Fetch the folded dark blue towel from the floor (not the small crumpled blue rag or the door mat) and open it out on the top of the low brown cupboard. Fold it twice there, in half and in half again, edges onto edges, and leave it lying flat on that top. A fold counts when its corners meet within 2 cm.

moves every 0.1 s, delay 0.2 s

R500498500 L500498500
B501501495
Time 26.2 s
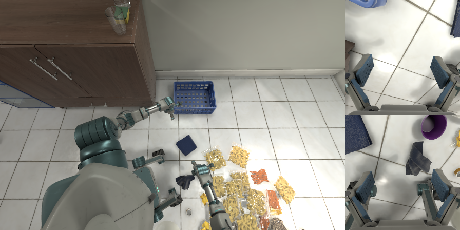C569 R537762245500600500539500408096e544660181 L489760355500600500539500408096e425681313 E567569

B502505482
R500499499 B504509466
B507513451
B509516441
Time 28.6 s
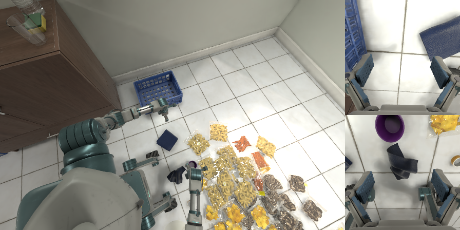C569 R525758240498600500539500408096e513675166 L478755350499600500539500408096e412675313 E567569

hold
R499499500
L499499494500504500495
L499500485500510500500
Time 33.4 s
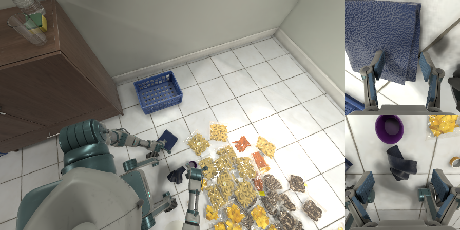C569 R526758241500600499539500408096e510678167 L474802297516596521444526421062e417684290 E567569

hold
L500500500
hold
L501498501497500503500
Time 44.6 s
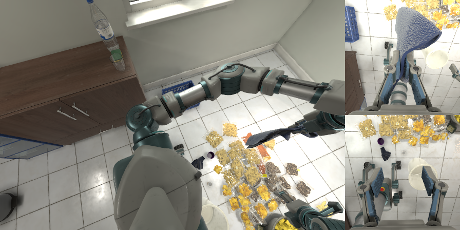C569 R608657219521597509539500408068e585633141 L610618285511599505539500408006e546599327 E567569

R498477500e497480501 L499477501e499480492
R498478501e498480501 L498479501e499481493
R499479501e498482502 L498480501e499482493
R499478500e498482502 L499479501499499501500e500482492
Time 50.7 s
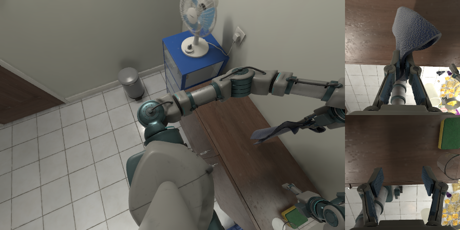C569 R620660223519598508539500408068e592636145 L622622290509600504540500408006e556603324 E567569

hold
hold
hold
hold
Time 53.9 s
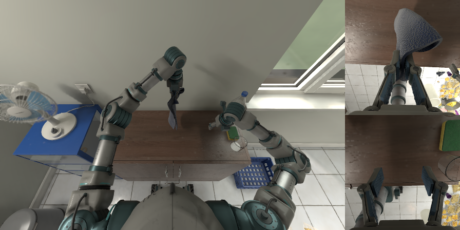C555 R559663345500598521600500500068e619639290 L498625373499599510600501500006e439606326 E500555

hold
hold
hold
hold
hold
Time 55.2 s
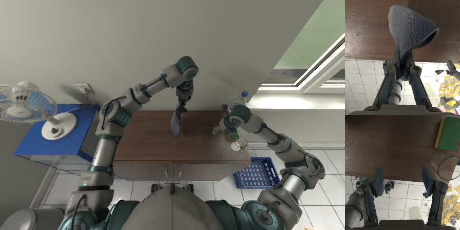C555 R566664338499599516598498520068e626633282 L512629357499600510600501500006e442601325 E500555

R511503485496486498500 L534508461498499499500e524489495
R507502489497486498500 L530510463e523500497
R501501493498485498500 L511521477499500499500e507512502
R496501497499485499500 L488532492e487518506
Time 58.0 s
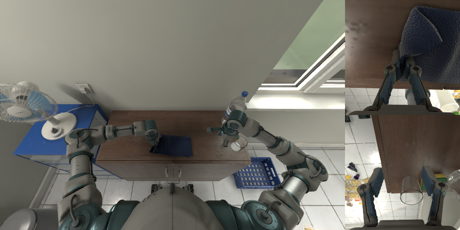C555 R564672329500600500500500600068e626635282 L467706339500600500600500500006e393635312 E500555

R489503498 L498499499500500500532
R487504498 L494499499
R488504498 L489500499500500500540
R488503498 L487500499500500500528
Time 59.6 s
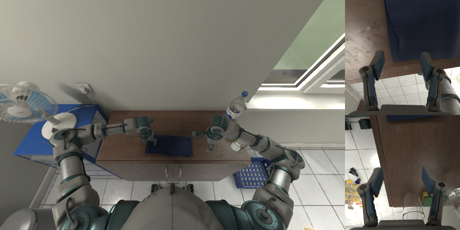C555 R547681328500600500500500600068e617642292 L459695337500600500595500470063e385628308 E500555

R488504498 L500497494500519500500
R488504498 L500496494500519500500
R488504498 L500496494500518500500
R489504498e492502507 L500497493500518500500
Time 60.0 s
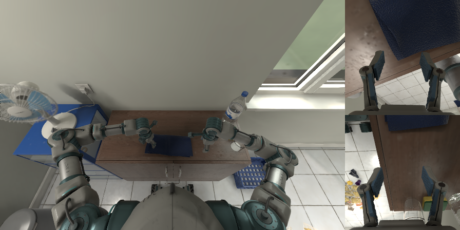C555 R541683327500600500500500600068e612644296 L459694334500600500581500441063e384626307 E500555

R489504498e493499508 L500497493500518500500e501495500
R488503498e492500507 L500496494500518500500
R488503498 L500496494500519500503
R489504498 L500497494500519500500
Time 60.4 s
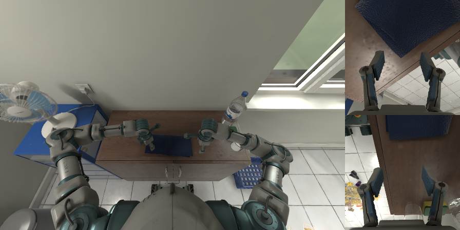C555 R537685327500600500500500600068e610645298 L459693332500600500565500424063e384625307 E500555

R489504498 L500497494500518500500
R488504498 L500496494500518500500
R488504498 L500496493500519500500
R489504498 L500497493501519500500
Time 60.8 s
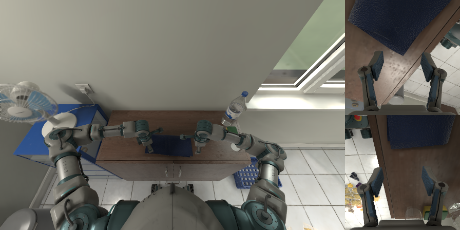C555 R532688327500600500500500600068e606647301 L459693330500600500540500409066e384624307 E500555

R489503498 L500497494501518500500
R489504498 L501496494500518500500
R489504498 L501496494500517500500
L500498496500511500500
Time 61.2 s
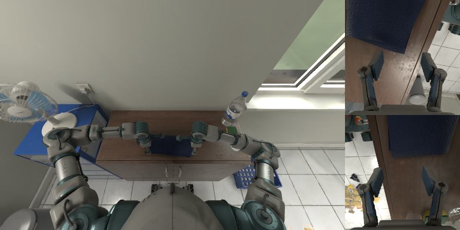C555 R527690326500600500500500600068e602649303 L459692327500600500513500401066e383623307 E500555

R498499499
hold
hold
R498515497505502500493 L504515501505502500495
R495532495511504500486 L507532504511504500489e507515504
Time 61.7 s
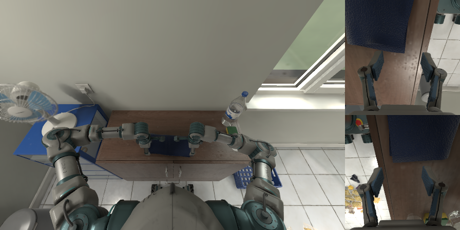C555 R524691326500600500500500600068e600650304 L459691326500600500500500400066e383623307 E500555

R494539493513505499500 L508539504513505500500e507520503
R495537493513505500500 L508536504512505499500e508520502
R497527495508503500500 L505527502508503499500e505516500
R499516497503501500500 L502517499
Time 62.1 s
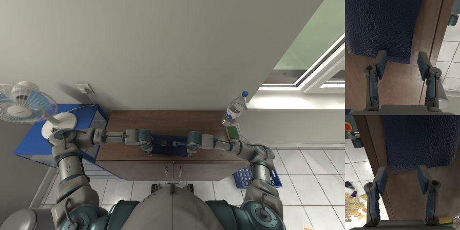C555 R522705324502599515506485599054e599658299 L462705328501599514494514401055e386630308 E500555

R500508499 L500508500
L500508502501500500500
hold
hold
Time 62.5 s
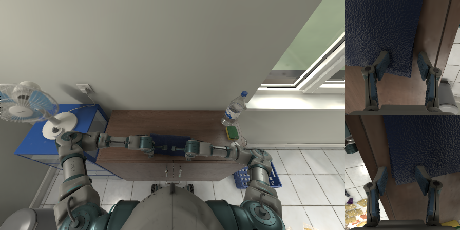C555 R522710324502598519508481598054e599660300 L463710329502598518492518402055e386633310 E500555

hold
R501502505495501500500 L500503505495499501500
R501500506488501501500 L500500506488499501500
R501497505484500501500 L500497505485500501500
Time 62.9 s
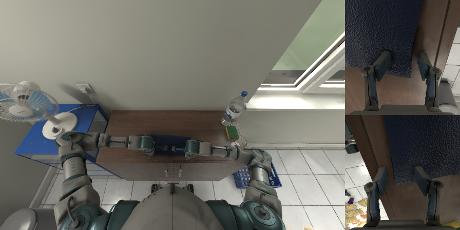C555 R522710324502598519508481598053e599660300 L463710329502598518491518402055e387633309 E500555

R500495502485500501490 L500496501486500501490
R500496501490500501500 L500496501491500501500
R501497502495500501490 L500496502495500500490
R501498502497500501491 L500498503498500500491
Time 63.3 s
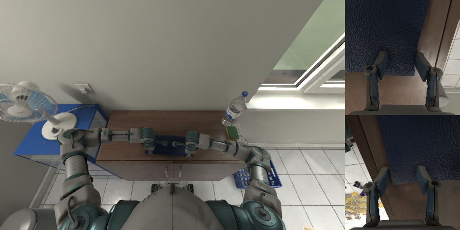C555 R522709325501600499509501600052e597658301 L463709330500600499492499400051e389631310 E500555

R501498504497500500490 L501499503498500500490
R501498504496500500491 L501499504496500501492
R501498504495500500490 L500499505494499501490
R501498504497500500492 L500498504497500500500
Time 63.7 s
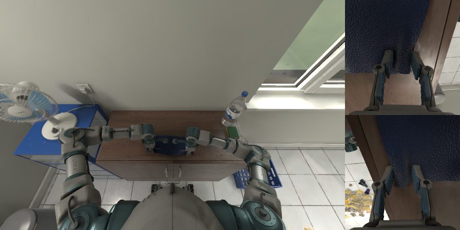C555 R522709327499600493509507599034e597658302 L463708331500600494491494401033e390631311 E500555

R500498504501500500490 L500498503501500500490
R500498503504499500500 L500499503504500500500
R501499502504499500492 L500499503504500500491
R501499503504500500492 L500499503504500500493
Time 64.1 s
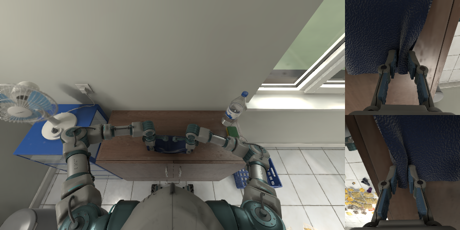C555 R522708329499600491509509599016e596657303 L463708334499600491492491401015e392630312 E500555

R500499503504500500493 L501499503504500500500
R500499502502500499493
R501499500501500500493
hold
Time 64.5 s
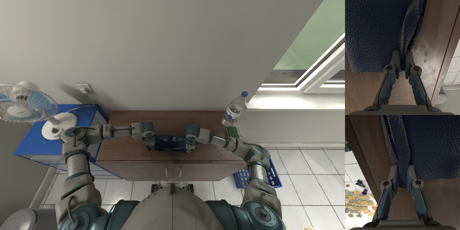C555 R522708330499600497508503600014e597657302 L463708335499600496491496400007e391630312 E500555

R500499499500501500500
hold
hold
hold
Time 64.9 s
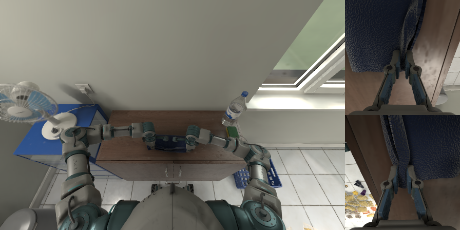C555 R522708330500600497508503600013e597657302 L463708335499600497491497400007e391630312 E500555

hold
hold
R501500499
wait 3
R500499497497500500510 L500499497498500500513
R500499494494500500520 L500499494495500500527
R499500492494500500500 L499501492494500500500
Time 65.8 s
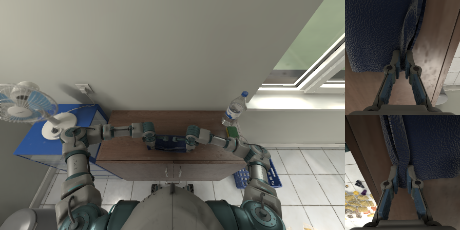C555 R522708330500600497509503600013e597657302 L463708335499600497491497400007e391630312 E500555

R499502492496500500517 L499502492496500500527
R500502491500500500500 L499502491501500500500
R500502491505500500519 L499502491505500500519
R500503490505500500500 L499503490504500500500e496499498
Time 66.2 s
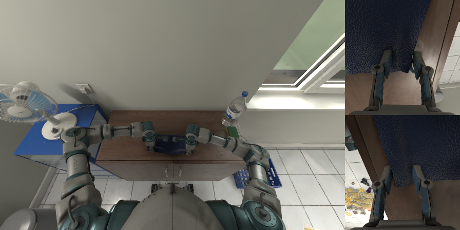C555 R522708328499599490509510599041e596657302 L463708333500599490491490401042e391631312 E500555

R500501492 L499501491502500500500
R500489496500500500493 L500489496500500500494
R500477500 L500476500
R500470501 L500470500
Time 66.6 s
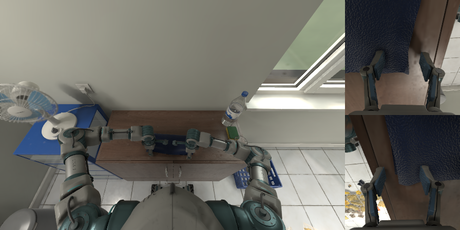C555 R522708324499600495509505600060e598658301 L463708329500600496491496400061e389629310 E500555

R500470499 L500470499
R499470499e499482511 L501470499
R500473499e501475513 L500472499
R500482499e501481509 L500482499
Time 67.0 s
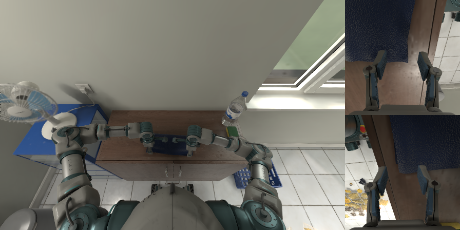C555 R522698324499600495509505600053e598654303 L463698329500600495491495400056e388625310 E500555

hold
hold
hold
hold
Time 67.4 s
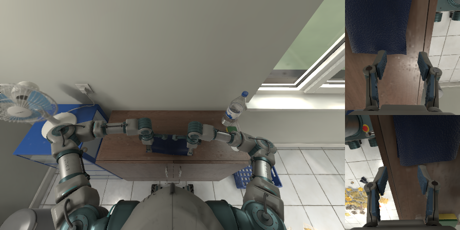C555 R522690324499600495509505600053e599647307 L463690329500600495491495400055e387621310 E500555

R506516500502500499497 L497513501498500500497
R512533502504500499494 L493528503497500501495
R514540503505500500500 L492533504496500501500
R513537502505500500500 L493531504496500500500e505513501
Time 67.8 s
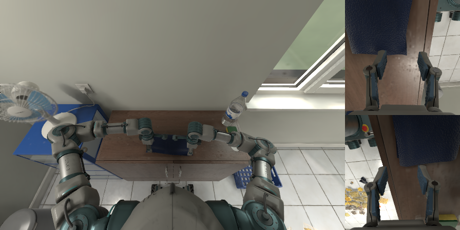C555 R523693325500600496509504600052e599648306 L462693330500600494491494401052e387622310 E500555

R508527500 L496524502498500500500
R503516499 L498514500
R500507499 L500506499
L500501499
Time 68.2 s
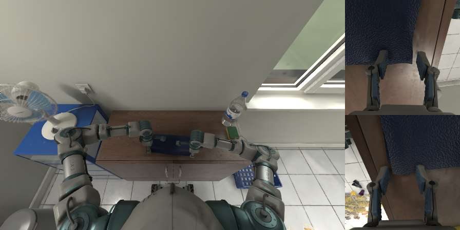C555 R528709326501600502509498600047e603654299 L459706331499599488491488401050e388628310 E500555

hold
L500500499
R500503498499500500492 L500500499500500500492
R501503500 L500500501501500500500
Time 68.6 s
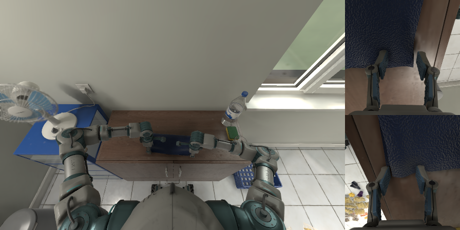C555 R528710326500600503509497600047e603654300 L459708332499599489491489401051e389629310 E500555

R501503501499500500486 L500500502501500500485
R501503502 L500500503499500500500
R501504501499500500490 L501499503497500500490
R501504502499500500490 L501498504
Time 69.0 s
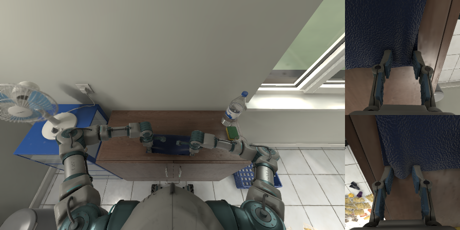C555 R528710328500600504509496600034e603654300 L460708333499599490491490401035e389629311 E500555

R501504501499500499491 L500497503499500500492
R500504501 L500496504501500500500
R500504501499500500490 L500497503503500500493
R501504501 L501497503504500500500
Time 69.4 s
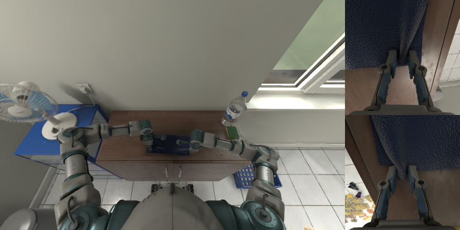C555 R528710329500600505509495599019e603654300 L460707334499599488491488401020e390629311 E500555

R501504500498500500494 L501498503504500500493
R501505502498500499494 L500499503504500500493
R501505502 L500499503504500499495
hold
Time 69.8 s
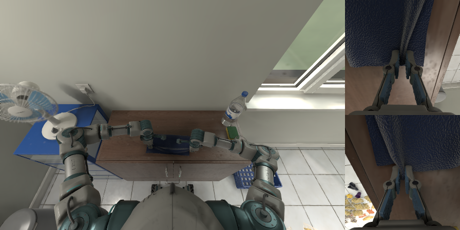C555 R528710331500600505509495599006e603653300 L460707336499600494491494401006e390629311 E500555

L501499501501500500500
hold
R501505501499500500490 L500499500500500500490
hold
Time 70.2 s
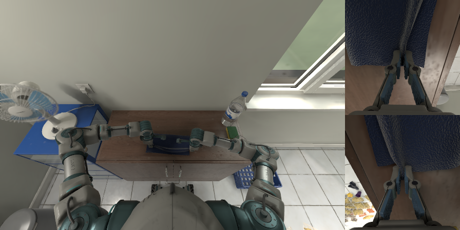C555 R528710331500600504509496600005e603653301 L460707337500600497491497400005e389629311 E500555

hold
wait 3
L501499501
hold
hold
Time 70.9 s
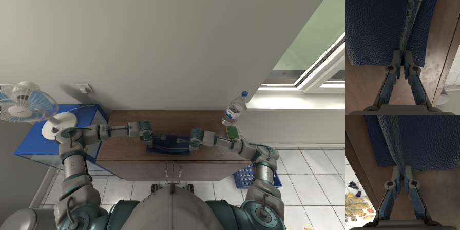C555 R528710331500600504508496600004e603653301 L460707337500600497491497400004e389629311 E500555

hold
R500487510 L500483509501499500500
R501469521499499500500 L500468520
R500461530498498500500 L500464527501498500500
R500463533 L499468531
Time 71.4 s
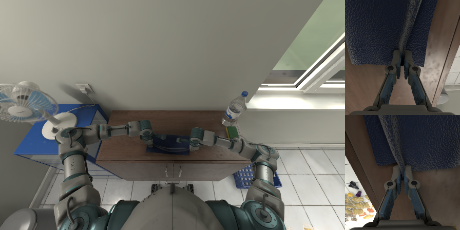C555 R528708333500600504508496600004e602652302 L460704339500600498492498400004e389628311 E500555

R500469539499498500500 L498474536501498500500e513486510
R500476544499498500500 L499482541501498500500
R500486546499498500500 L499491544502498500500
R500495547 L499499544
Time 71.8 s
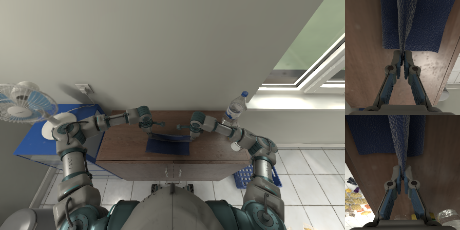C555 R528693348500600501506499600004e598644308 L459691352500600498494498400004e392621313 E500555

R500504544500499500500 L499507540502499500500
R500511540 L499513537
R500517534e475498510 L498519532
R501521529 L499522527
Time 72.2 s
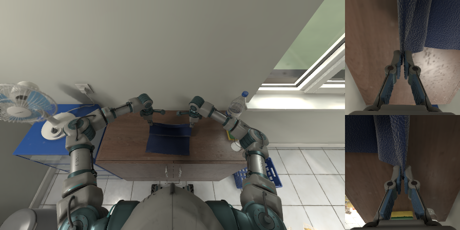C555 R528691370500600499504501600004e585640316 L459691373501600499496499400004e404623319 E500555

R501522523 L499523522
R500522518 L499523517
R500521513 L500522512
R500520509 L500519508
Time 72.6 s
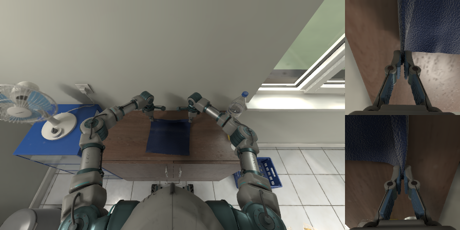C555 R529700381500600499504501600004e578641318 L459700384501600499496499400004e412627321 E500555

R501512504 L499511503
hold
hold
hold
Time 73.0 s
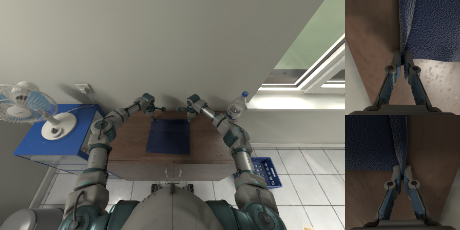C555 R529708386500600500503500600004e572644319 L459708388501600500496500400004e417632321 E500555

R500499498
hold
hold
L500498498
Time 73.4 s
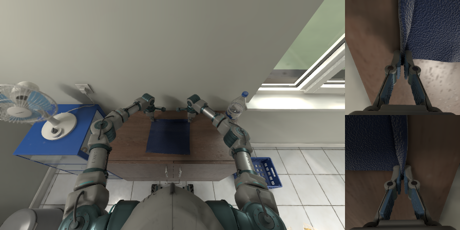C555 R529708386500600500504500600004e572644319 L458708388501600500496500400004e417632322 E500555

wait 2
R500498498500500500512 L500498498500499500512
hold
R500499498
hold
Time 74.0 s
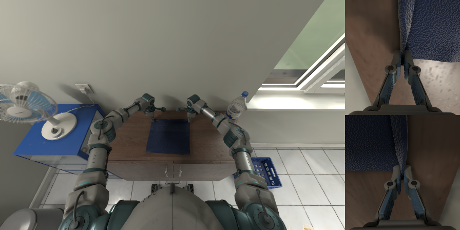C555 R529708386500600500504500600006e572644319 L459708388501600500497500400006e417632322 E500555

R500498500500500500522 L500498500501500501522
R500498504501500500500 L500498504503500501500
R500498508503500500536 L500498508504500500536
R501498510503500500500 L500498510505500500500e507498501
